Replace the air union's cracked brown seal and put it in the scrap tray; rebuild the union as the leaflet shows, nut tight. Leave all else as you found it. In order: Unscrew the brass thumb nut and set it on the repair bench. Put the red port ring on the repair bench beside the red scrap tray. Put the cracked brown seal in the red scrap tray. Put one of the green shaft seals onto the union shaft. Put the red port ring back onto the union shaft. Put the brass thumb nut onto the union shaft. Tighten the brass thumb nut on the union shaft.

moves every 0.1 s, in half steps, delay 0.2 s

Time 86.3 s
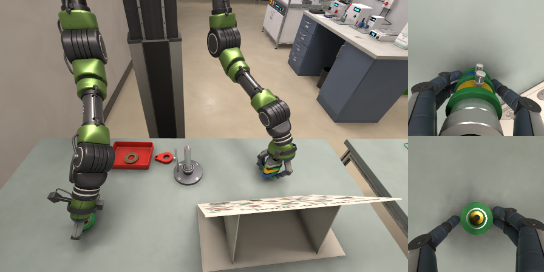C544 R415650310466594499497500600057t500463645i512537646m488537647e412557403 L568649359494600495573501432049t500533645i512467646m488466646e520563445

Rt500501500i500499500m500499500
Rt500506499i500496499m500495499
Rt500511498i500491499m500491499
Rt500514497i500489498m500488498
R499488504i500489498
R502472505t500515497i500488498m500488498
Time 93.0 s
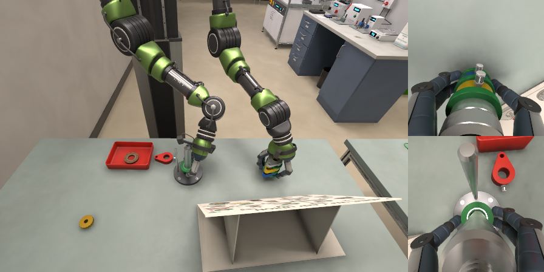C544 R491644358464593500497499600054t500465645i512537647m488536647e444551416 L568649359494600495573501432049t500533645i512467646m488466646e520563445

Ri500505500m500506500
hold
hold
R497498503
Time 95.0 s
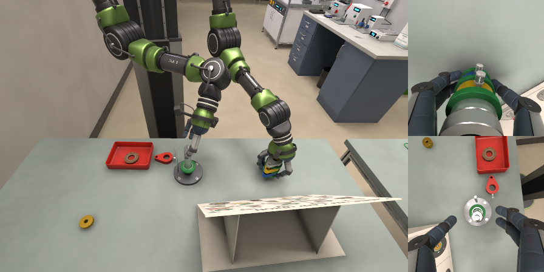C544 R490611358465594499498500600070t500456645i512543647m488543647e435558422 L568649359494600495573501432049t500533645i512467646m488466646e520563445

R411526518500500472500t500498500m500501500
R405560533501500466500t500499500i500501500
R414580547502500464500t500499500m500502500
R432592561501500466500i500501500
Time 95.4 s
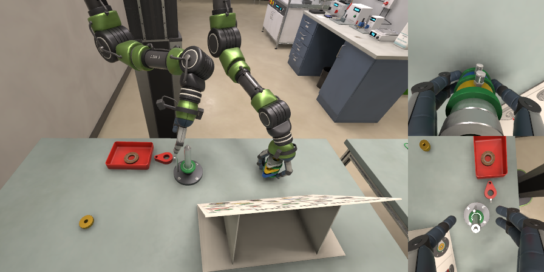C544 R478613361479598499498500600072t500455645i512544647m488544647e419564429 L568649359494600495573501432049t500533645i512467646m488466646e520563445

R448598565501500470500
R464598557501500477500
R475594542500500485500
R486584524499500491500
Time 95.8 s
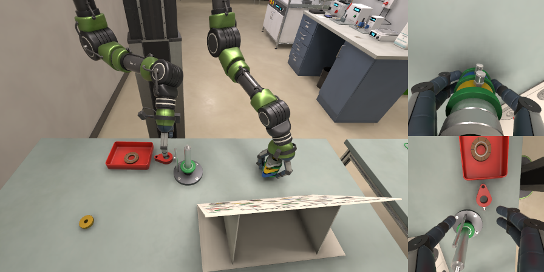C544 R469629370496600500497500600073t500455645i512544647m488545647e402567441 L568649359494600495573501432049t500533645i512467646m488466646e520563445

R492568514
R497544507
R499522504
hold
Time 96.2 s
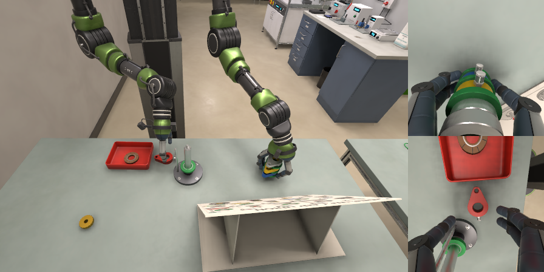C544 R468641373500600500498500600073t500455645i512544647m488545647e400567443 L568649359494600495573501432049t500533645i512467646m488466646e520563445

hold
hold
R494512504
R491524507501500498500
R491536507
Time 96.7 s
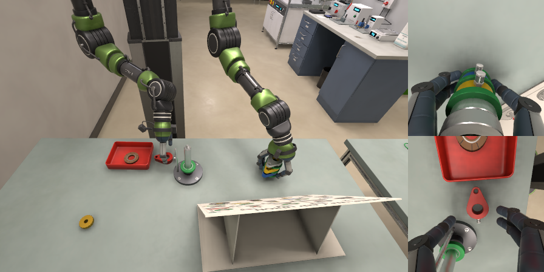C544 R468642374500600500497500600073t500455645i512544647m488545647e400567443 L568649359494600495573501432049t500533645i512467646m488466646e520563445

R493538506
R498536506
R499530504t500504500i500496500m500496500
R499520504t500505500i500495500
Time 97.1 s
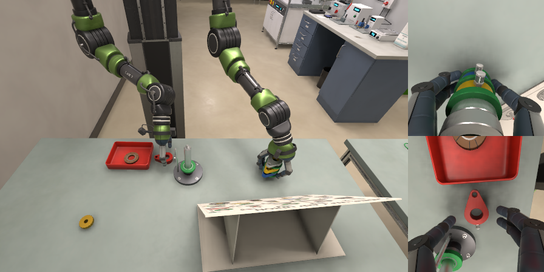C544 R467648374500600500498500600073t500455645i512544647m488545647e400567442 L568649359494600495573501432049t500533645i512467646m488466646e520563445

R497510503500502500500t500505500i500495500m500495500
Rt500505500i500495500m500495500
R497500503500500500500t500505500i500495500m500495500
Rt500505500i500495500m500495500
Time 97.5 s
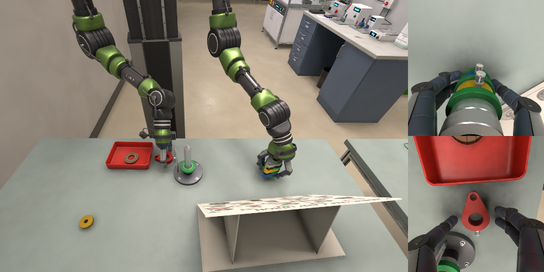C544 R467651375500600500498500600064t500459645i512540647m488541647e401567442 L568649359494600495573501432049t500533645i512467646m488466646e520563445

Rt500505500i500495500m500495500 Lt500486498m500514497
Rt500505500i500495500m500495500
Rt500505500i500495500m500495500
Rt500505500i500495500m500494500
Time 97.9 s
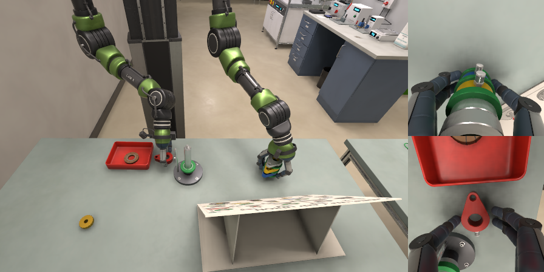C544 R467651375500600500498500600052t500465645i512534647m488535647e401567442 L568649359494600495573501432050t500533645i512467646m488466646e520563445

Rt500505500i500495500m500494500
R499488502t500501500i500499500m500499500
R500470500t500507499i500495499m500495499
R504442501t500513496i500490497m500490497
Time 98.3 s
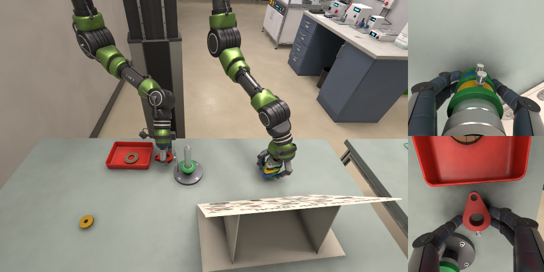C544 R467651375500600500498500600045t500469646i512530647m488531647e401567442 L568649359494600495573501432050t500533646i512467646m488466646e520563445

R509416504t500517495i500487497m500487497
R519396507m500487497
R529380509t500516496i500486497m500486497
R535372510
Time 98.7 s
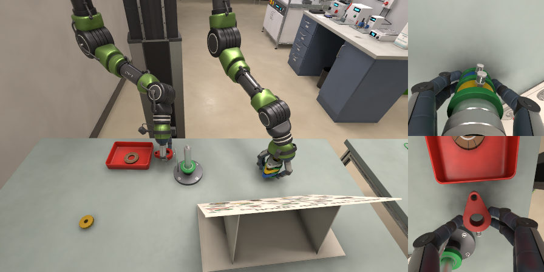C544 R468641375501600500498500600042t500471645i512530647m488530647e399567443 L568649359494600495573501432050t500533646i512467646m488466646e520563445

R538368507
R543372496
R551380475
R560396453
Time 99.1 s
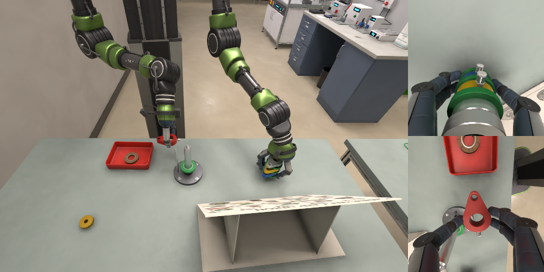C544 R474621376501600500498500600042t500471645i512529647m488530647e402567441 L568649359494600495573501432050t500533646i512467646m488466646e520563445

R562420432500498500500
R555452427
R543490436
R529518456
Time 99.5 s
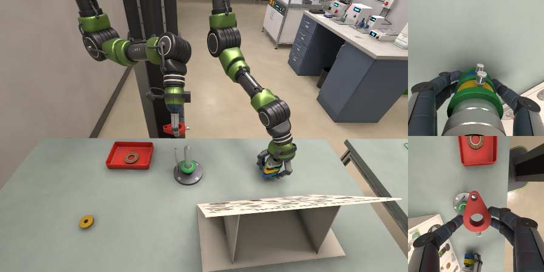C544 R484605368501600500497500600042t500471645i512529647m488530647e414565433 L568649359494600495573501432050t500533646i512467646m488466646e520563445

R514536476
R502536490
hold
hold
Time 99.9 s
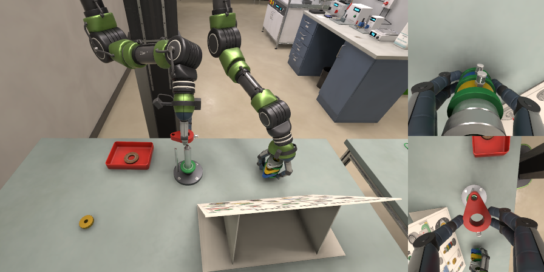C544 R489607360500600500497500600042t500471645i512529647m488530647e419564429 L568649359494600495573501432050t500533646i512467646m488466646e520563445

R497502501
hold
hold
R501504496499502502500
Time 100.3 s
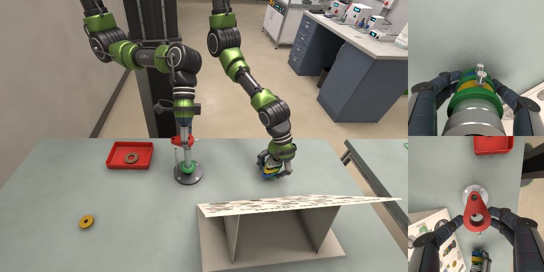C544 R488610360500600500497500600042t500471645i512529647m488530647e419564429 L568649359494600495573501432050t500533646i512467646m488466646e520563445

R505510493499504502500
R506516491499504502500 Lt500485496
R504520495
R501522498
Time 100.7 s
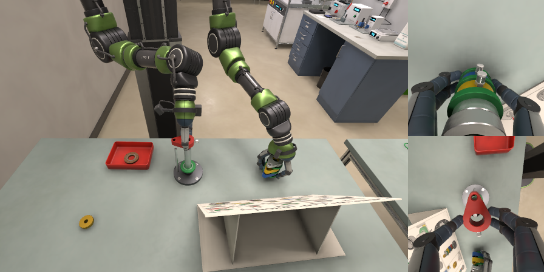C544 R489611359500600500498500600042t500471645i512529647m488530647e419564428 L568649359494600495573501432050t500533646i512467646m488466646e520563445

R499520502
R499518502
R499516502
hold
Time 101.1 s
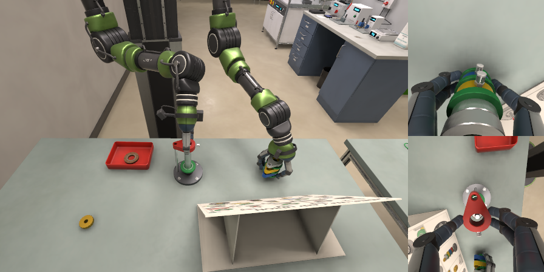C544 R490615358499600500499500600042t500471645i512529647m488530647e420563428 L568649359494600495573501432049t500533645i512467646m488466646e520563445

hold
hold
hold
hold
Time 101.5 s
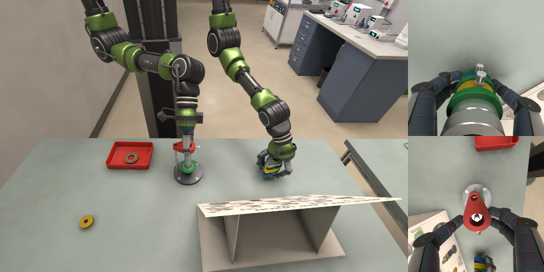C544 R490616358499600500499500600042t500471645i512529646m488530647e420563428 L568649359494600495573501432049t500533645i512467646m488466646e520563445

hold
R499508502
R499522502
R499538502
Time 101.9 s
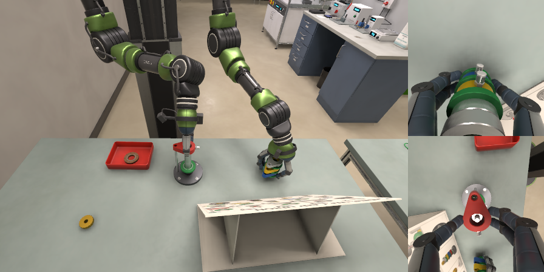C544 R490617358499600500499500600042t500471645i512529647m488530647e420563428 L568649359494600495573501432049t500533645i512467646m488466646e520563445

R499550502
R501556503
R501558503
R499558502
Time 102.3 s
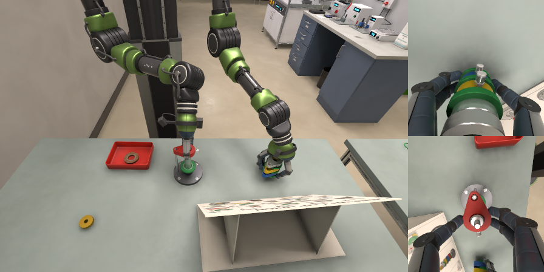C544 R490623358499600500499500600042t500471645i512529647m488530647e420563428 L568649359494600495573501432049t500533645i512467646m488466646e520563445

R499558502
R499552502
R499546502
R499534502
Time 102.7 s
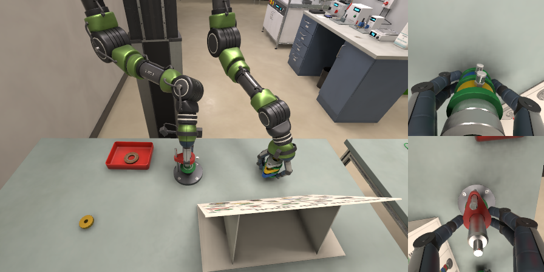C544 R490633358499600500499500600042t500471645i512529647m488530647e421563427 L568649359494600495573501432049t500533645i512467646m488466646e520563445

R499526502t500512497i500490497m500489497
Rt500504499i500496499m500496499
R499506502500502500500t500499500i500501500m500501500
Rt500498500i500502500m500502500
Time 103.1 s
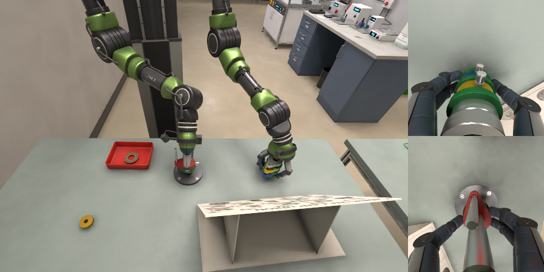C544 R490639358499600500499500600042t500471645i512530646m488531647e422563426 L568649359494600495573501432049t500533645i512467646m488466646e520563445

Rt500497500i500503500m500503500
Rt500496500i500504500m500504500
Rt500488500i500512500m500511500
Rt500487500i500512500m500511500
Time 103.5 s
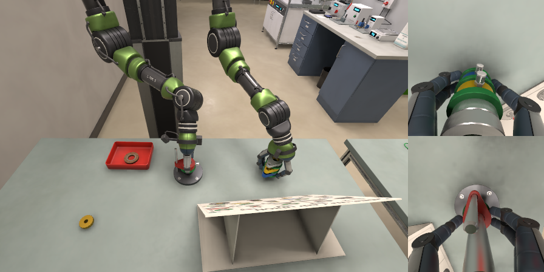C544 R490639358499600500500500600048t500468645i512533647m488533647e422563426 L568649359494600495573501432049t500533645i512467646m488466646e520563445

hold
hold
R496478500 L497484501
R496452500 L495470502
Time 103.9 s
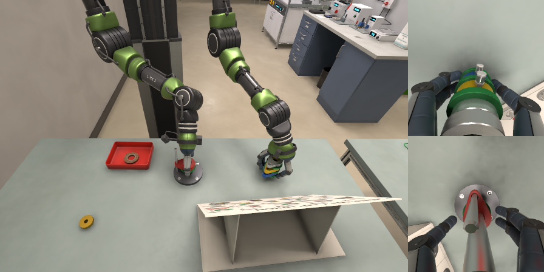C544 R490639358500600500500500600071t500456645i512544647m488543647e422563426 L568649359494600495573501432049t500533645i512467646m488466646e520563445

R496418500 L487452501500502500500
R494398504 L473440502500506500500
R492386503 L450438501500512500500
R494384500 L428440501500518500500
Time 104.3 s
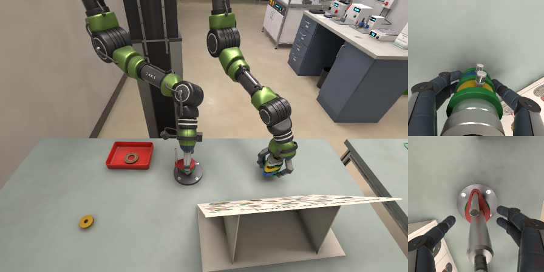C544 R490631358499600500500500600073t500454645i512545647m488545647e421563427 L568644359494600495573501431049t500533645i512467646m488466646e518564448

R486396492 L415444498500522500500
R474414483500502500500 L406446497500524500500
R448448464500506500500 L402448497500524500500
R421480444500508500500 L401448499500524500500
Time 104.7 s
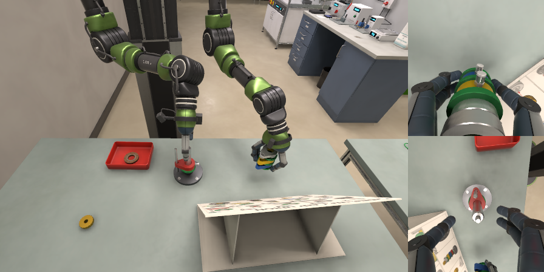C544 R488613357499600500500500600073t500454645i512545647m488545647e420563427 L556635359494600496565501424049t500533645i512467646m488466646e514566454

R398504426500510500500 L399446500500524500500
R386516419500510500500 L398446502500524500500
R385518417500512500500 L400446503500524500500
R385520417498512499500 L403448504499524502500
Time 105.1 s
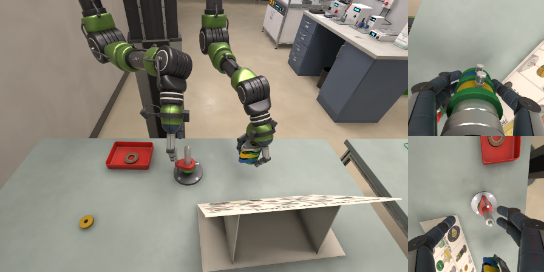C544 R476609348500600500504500600073t500454645i512545647m488545647e415564426 L540627359494600497554500416049t500533645i512467646m488466646e510566459

R385522417498512499500 L404448502499524502500
R381524420498512499500 L404450502499524502500
R381522420500512500500 L405450500500524500500
R383522420499510502500 L405448500500524500500
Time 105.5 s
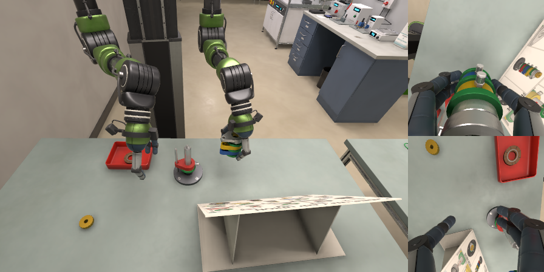C544 R457613334500600500511500599073t500454645i512545647m488545647e412564424 L524618359494600497542500409049t500533645i512467646m488466646e508567463

R386522419497510501500 L405446500500526500500
R387522418497512501500 L407448501500526500500
R388520418498512499500 L409452502500524500500
R391518422498512499500 L413458502499522502500
